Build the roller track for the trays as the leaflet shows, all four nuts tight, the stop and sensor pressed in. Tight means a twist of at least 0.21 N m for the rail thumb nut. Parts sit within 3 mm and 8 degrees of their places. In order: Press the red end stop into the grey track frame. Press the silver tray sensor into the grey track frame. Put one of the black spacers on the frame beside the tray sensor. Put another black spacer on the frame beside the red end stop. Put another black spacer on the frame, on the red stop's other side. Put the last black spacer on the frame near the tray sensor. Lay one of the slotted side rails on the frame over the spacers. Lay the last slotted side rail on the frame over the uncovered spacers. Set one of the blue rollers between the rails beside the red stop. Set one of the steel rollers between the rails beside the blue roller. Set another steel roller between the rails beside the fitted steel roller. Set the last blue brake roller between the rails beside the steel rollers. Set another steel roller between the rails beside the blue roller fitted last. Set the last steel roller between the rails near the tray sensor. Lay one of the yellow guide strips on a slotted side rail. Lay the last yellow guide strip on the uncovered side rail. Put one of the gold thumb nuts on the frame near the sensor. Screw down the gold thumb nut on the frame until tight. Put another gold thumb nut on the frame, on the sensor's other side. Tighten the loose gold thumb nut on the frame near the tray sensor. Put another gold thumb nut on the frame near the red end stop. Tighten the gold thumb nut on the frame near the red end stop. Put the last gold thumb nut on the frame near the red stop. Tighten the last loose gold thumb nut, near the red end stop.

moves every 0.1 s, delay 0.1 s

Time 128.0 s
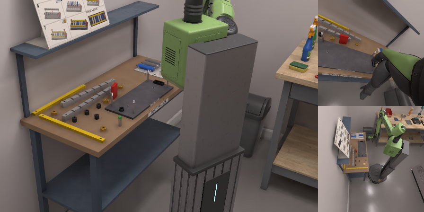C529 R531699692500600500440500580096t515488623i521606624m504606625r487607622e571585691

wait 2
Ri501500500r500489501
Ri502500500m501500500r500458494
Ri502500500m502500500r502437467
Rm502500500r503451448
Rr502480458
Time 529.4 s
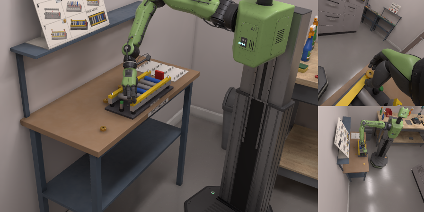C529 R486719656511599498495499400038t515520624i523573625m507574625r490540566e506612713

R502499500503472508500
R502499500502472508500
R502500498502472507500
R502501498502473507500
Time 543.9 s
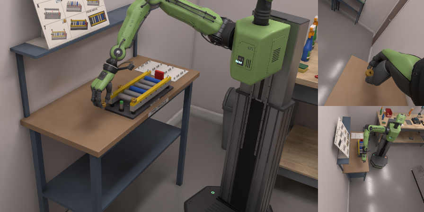C529 R455705621501600499436500423020t515528625i524564625m506564626r490543555e502602677

R501479500e500478499
R501483500e499480497
R500489500e499486498
R500495500
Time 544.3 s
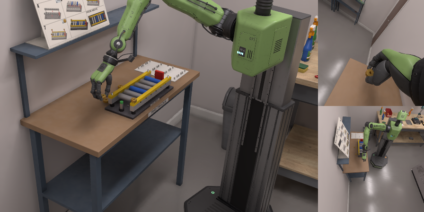C529 R455697621500600500435500424020t515528625i524564625m506564626r490543555e502593676

hold
hold
hold
hold
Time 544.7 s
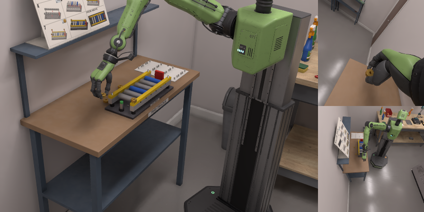C529 R455696621501600500435500424020t515528625i524564625m506564626r490543555e502593676

R500499500
B507500491
B520500473
R499501500 B533499455
R496503499 B542498442
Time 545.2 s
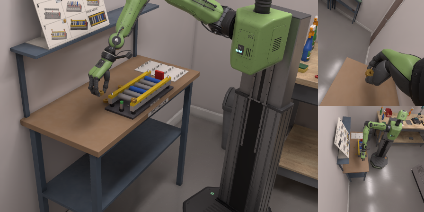C529 R448696629500600500430500428020t515528625i524564625m506564626r490543555e498593679

R497502500 B546497437
B545497439
B539498449
B528499464
